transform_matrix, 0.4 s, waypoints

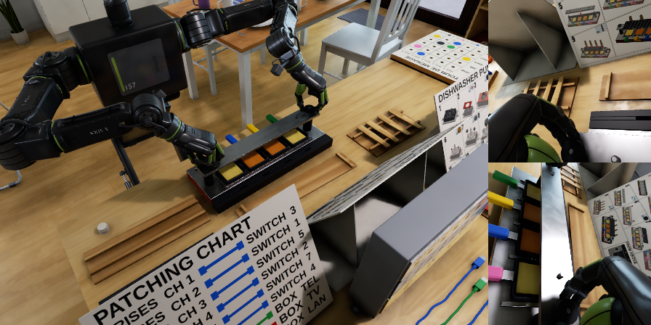R 451 19 122, 0 0 -100, 41 91 0, 22, tips 14 30 123, 24 67 125, 7 67 125, -10 40 63, -21 39 57. L 426 401 121, 0 0 -100, -78 -63 0, 22, tips 18 -27 124, 23 -64 124, 6 -64 124, -10 -40 59, -21 -39 54. Base. Camera 1068 -205 767, -61 34 -71, 53 85 -5
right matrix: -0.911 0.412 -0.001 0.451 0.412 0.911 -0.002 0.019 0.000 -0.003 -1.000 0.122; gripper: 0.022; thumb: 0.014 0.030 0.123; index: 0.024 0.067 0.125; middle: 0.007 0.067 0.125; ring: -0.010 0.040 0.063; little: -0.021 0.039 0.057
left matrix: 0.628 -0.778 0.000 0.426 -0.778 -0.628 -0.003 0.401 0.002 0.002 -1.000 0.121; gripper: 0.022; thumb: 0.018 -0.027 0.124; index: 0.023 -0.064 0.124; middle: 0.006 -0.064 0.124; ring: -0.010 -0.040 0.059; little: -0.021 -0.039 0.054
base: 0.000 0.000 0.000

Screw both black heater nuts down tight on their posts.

right matrix: -0.409 0.913 0.000 0.451 0.913 0.409 0.003 0.020 0.002 0.001 -1.000 0.122; gripper: 0.007; thumb: 0.017 0.046 0.119; index: 0.022 0.059 0.123; middle: 0.005 0.059 0.122; ring: -0.010 0.040 0.059; little: -0.021 0.039 0.053
left matrix: -0.052 -0.999 0.003 0.426 -0.999 0.052 -0.002 0.403 0.002 -0.003 -1.000 0.120; gripper: 0.007; thumb: 0.016 -0.045 0.119; index: 0.022 -0.060 0.123; middle: 0.006 -0.058 0.122; ring: -0.010 -0.041 0.058; little: -0.021 -0.040 0.052
